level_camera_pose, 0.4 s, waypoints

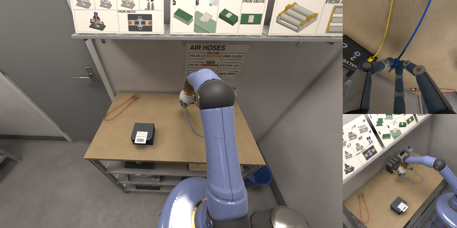R 78 589 627, -13 96 26, -95 -4 -31, 7, tips 0 -24 146, 4 1 147, -6 1 148. Base. Camera 694, 0 73 68, 100 0 0
R520647407487596526405496469007t500500500i500500500m500500500 B500500500

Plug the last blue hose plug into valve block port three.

R544655411497596529400497499012t500510496i484492490m519491488
